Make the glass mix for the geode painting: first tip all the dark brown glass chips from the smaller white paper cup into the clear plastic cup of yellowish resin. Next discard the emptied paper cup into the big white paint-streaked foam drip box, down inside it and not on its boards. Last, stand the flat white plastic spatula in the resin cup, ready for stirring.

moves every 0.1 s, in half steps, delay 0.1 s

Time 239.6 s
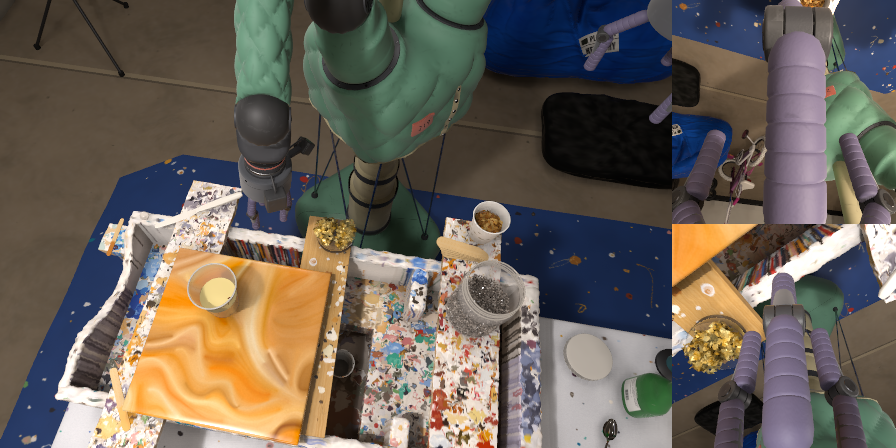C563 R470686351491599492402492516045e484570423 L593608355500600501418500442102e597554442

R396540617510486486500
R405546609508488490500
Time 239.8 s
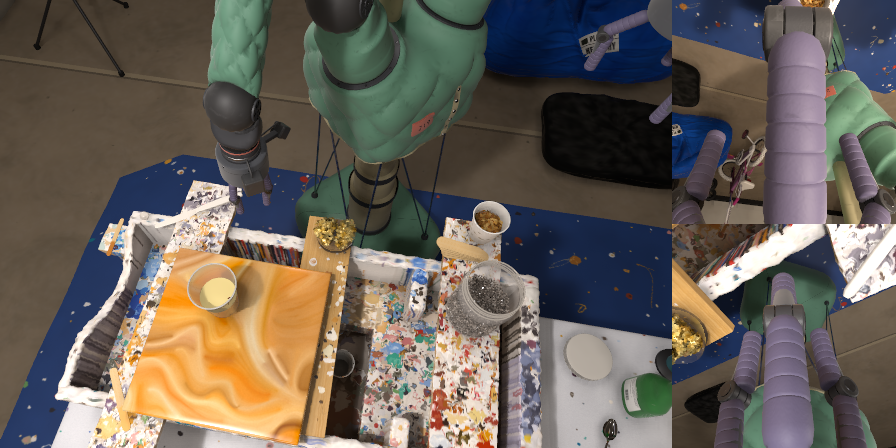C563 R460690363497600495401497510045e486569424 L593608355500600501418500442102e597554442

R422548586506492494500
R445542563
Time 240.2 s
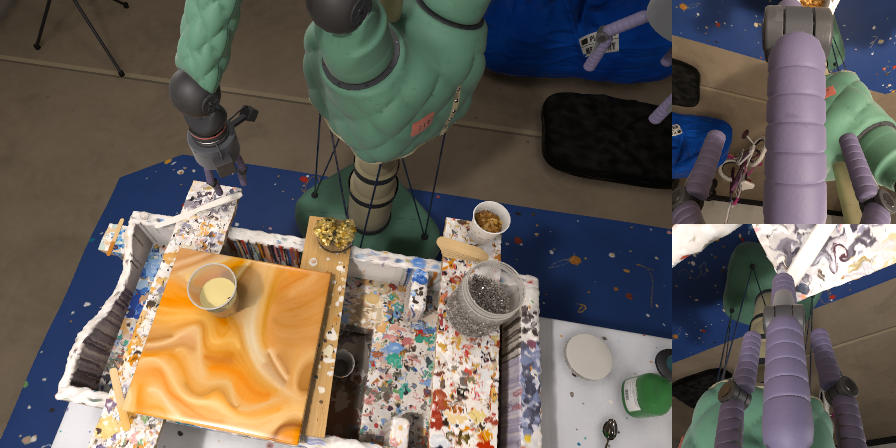C563 R447698376501600498400501506045e484569419 L593608355500600501418500442102e597554442

R495500508
hold
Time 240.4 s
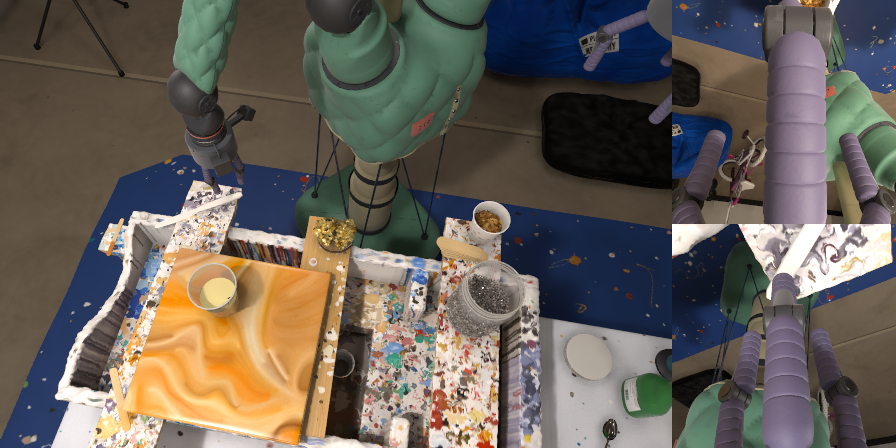C563 R446699377501600498400501506045e483570418 L593608355500600500418500442102e597554442

hold
R496518493500502500500
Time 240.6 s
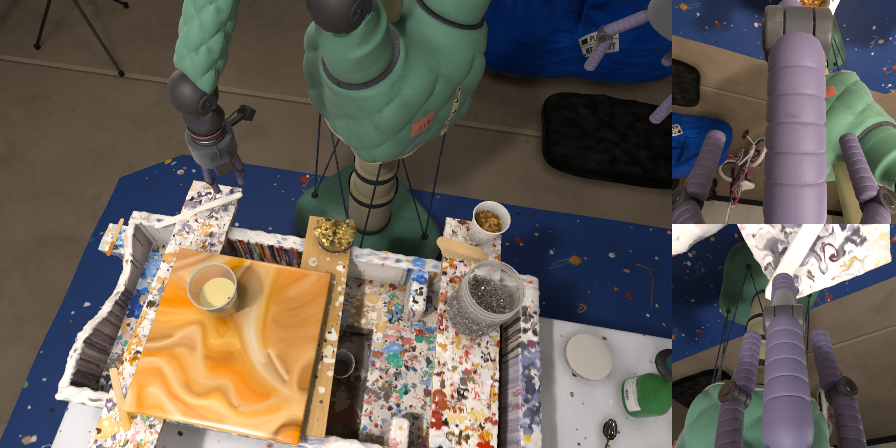C563 R446699377501600498400501506045e483570418 L593608355500600500418500442102e597554442

R489538483500504500500
R486554478
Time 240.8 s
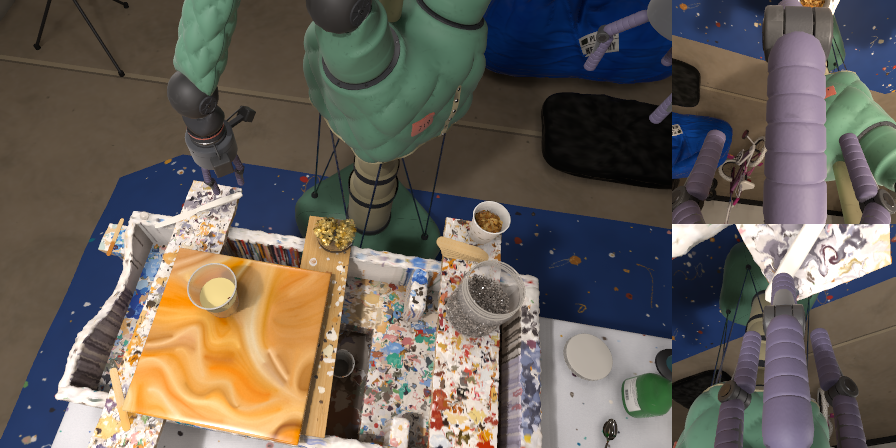C563 R446701376501600499400501506045e482570418 L593608355500600500418500442102e597554442

R487558480500504500500
R493552488
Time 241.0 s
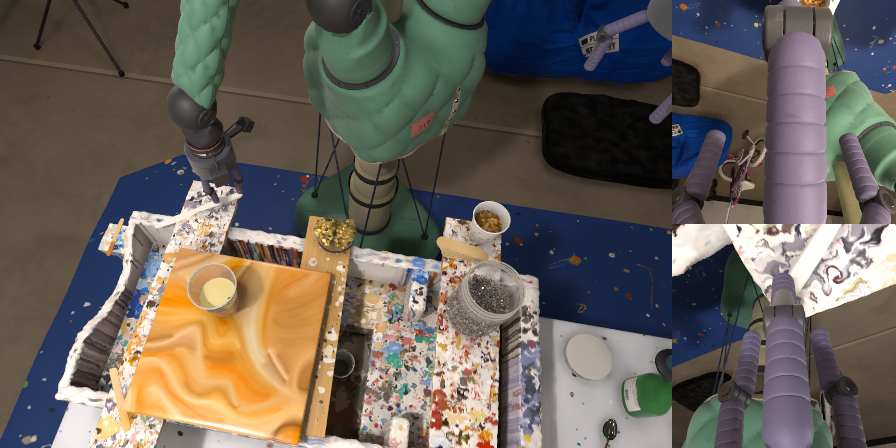C563 R445706374501600499400501507045e479573414 L593608355500600500418500442102e597554442

R498546497
R501528502
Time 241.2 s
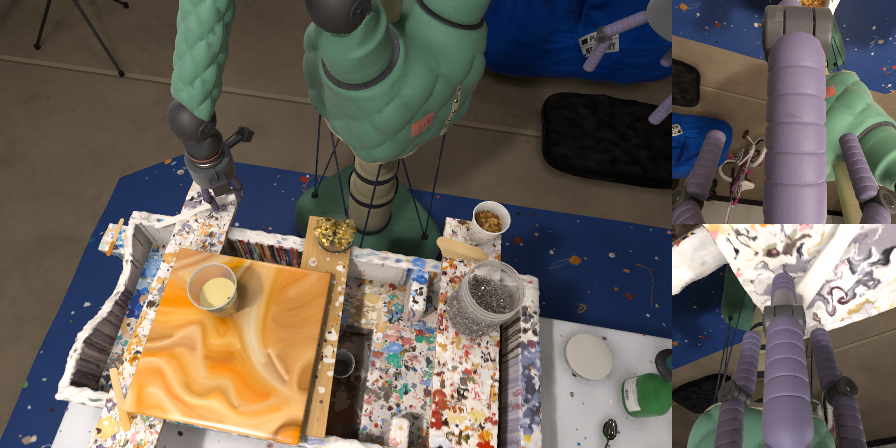C563 R444711373501600499400501508045e476576411 L593608355500600501418500442102e597554442

hold
hold
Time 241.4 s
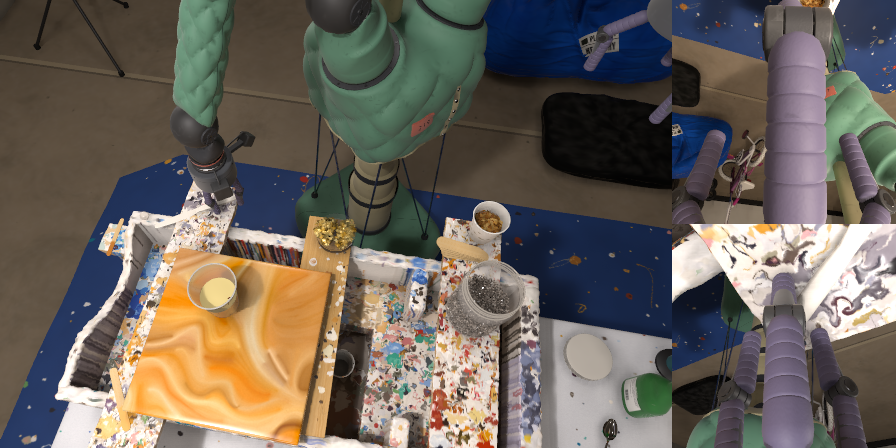C563 R444713373501600499400501508045e474578409 L593608355500600500418500442102e597554442

R499498503500500500460
R499498503500500500460
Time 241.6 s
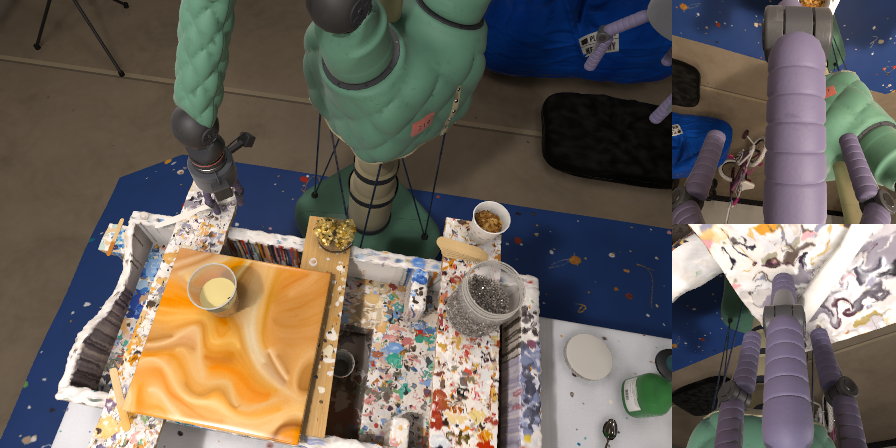C563 R444713373501600499400501508045e474579409 L593608355500600500418500442102e597554442

R499498503500500500460
R501498502498500501460
